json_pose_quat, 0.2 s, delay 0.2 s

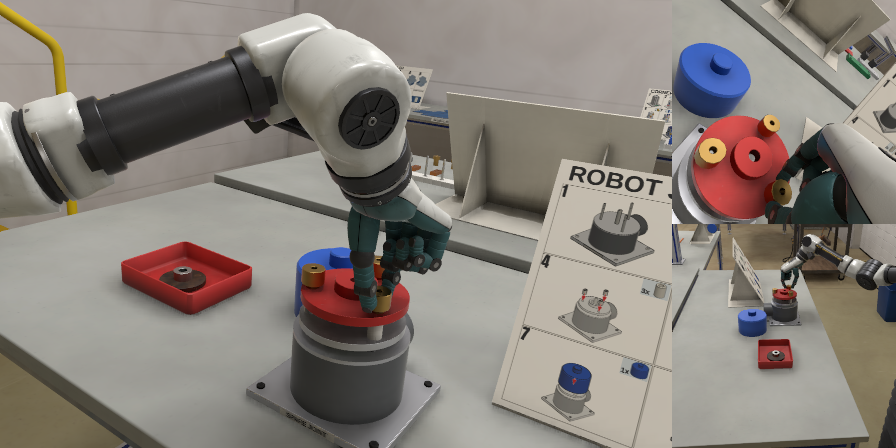R 499 -665 151, 0 0 -100, 100 1 0, 8, tips 15 30 124, 16 63 125, 6 44 67, -10 40 59, -21 40 54. Base. Camera 80 -902 387, 77 54 -33, 60 -80 8
{"arm": {"position": [0.499, -0.665, 0.151], "rotation": [0.001, -0.704, -0.710, 0.000], "gripper": 0.008, "thumb": [0.015, 0.030, 0.124], "index": [0.016, 0.063, 0.125], "middle": [0.006, 0.044, 0.067], "ring": [-0.010, 0.040, 0.059], "little": [-0.021, 0.040, 0.054]}, "base": [0.000, 0.000, 0.000]}

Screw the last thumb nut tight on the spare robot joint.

{"arm": {"position": [0.499, -0.666, 0.151], "rotation": [0.002, -0.887, -0.463, 0.002], "gripper": 0.000, "thumb": [0.017, 0.044, 0.120], "index": [0.018, 0.050, 0.121], "middle": [0.006, 0.045, 0.063], "ring": [-0.010, 0.041, 0.058], "little": [-0.021, 0.042, 0.051]}}
